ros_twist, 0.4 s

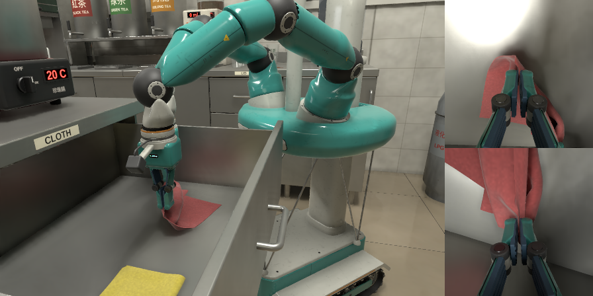R 557 75 658, 0 1 -100, 94 -34 -1, 2. L 625 261 687, -1 0 -100, 70 -71 0, 2. Camera 781 811 990, -45 -83 -32, -88 48 -3

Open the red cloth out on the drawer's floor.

right_twist: {linear: {x: 0.010, y: -0.007, z: -0.057}, angular: {x: -0.01, y: -0.01, z: -0.22}}
right_gripper: {position: 0.000}
left_twist: {linear: {x: 0.043, y: -0.019, z: -0.047}, angular: {x: 0.00, y: 0.00, z: 0.00}}
left_gripper: {position: 0.000}
